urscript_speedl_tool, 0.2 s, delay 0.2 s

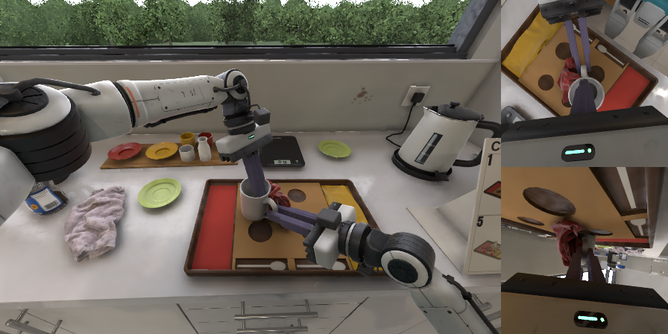R 61 394 306, -69 37 62, -67 1 -75, 14. L 27 366 345, 27 92 -28, -70 -2 -72, 0. Base. Head -3 39. Camera 466, 0 63 78, 100 0 0

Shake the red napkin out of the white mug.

speedl(in_tool([0.000, 0.000, 0.000, 0.00, 0.00, 0.00]), a=5) # right
rq_move(255) # right
speedl(in_tool([0.002, 0.003, -0.003, 0.00, 0.00, 0.00]), a=5) # left
rq_move(254) # left
set_base([0.000, 0.000, 0.00])
set_head([0.00, 0.00])
